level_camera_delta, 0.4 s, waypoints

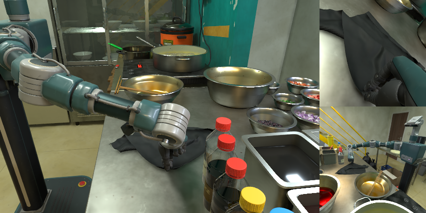R 20 437 533, 1 100 0, 9 0 100, 0, tips 15 38 126, 24 48 125, 6 47 126, -10 40 60, -21 39 55. Camera 1253, 0 43 91, 100 0 0

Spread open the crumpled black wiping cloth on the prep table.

R498436517500500500500t506544475i493481491m497481487r500501497l500501498
